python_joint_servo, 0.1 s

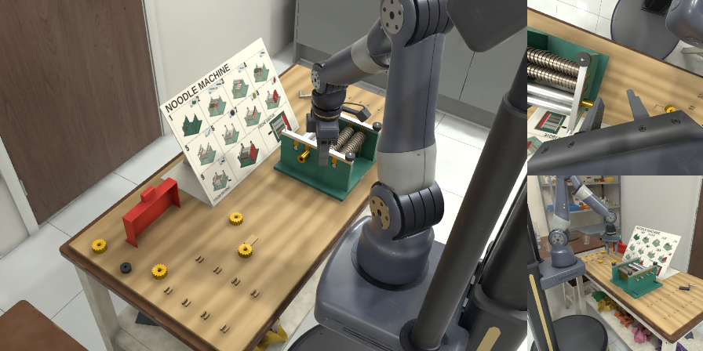R joints 36 18 115 -1 46 114, 308 -184 939, 0 -1 -100, -50 87 -1, 44. Torso joints 505. Base. Camera -36 744 1791, 35 -64 -69, -87 -49 1
arm.servo_j([0.633, 0.317, 2.013, -0.012, 0.809, 1.992])
arm.gripper.move(0.044)
torso.move(0.505)
base.move(0.000, 0.000, 0.000)

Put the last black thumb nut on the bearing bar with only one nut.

arm.servo_j([0.450, 0.361, 2.016, 0.005, 0.766, 1.754])
